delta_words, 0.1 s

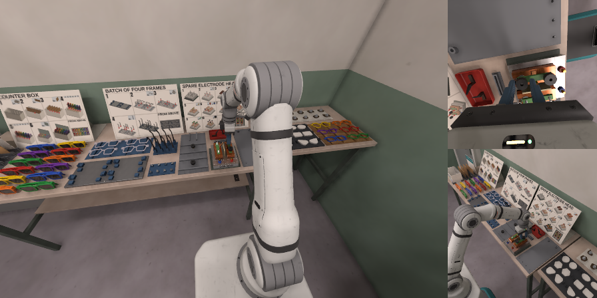R 25 524 604, 0 100 -1, 5 -1 -100, 31. Base. Camera 616, 0 70 71, 100 0 0

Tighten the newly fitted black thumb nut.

R right 0 ccw 20 close 18
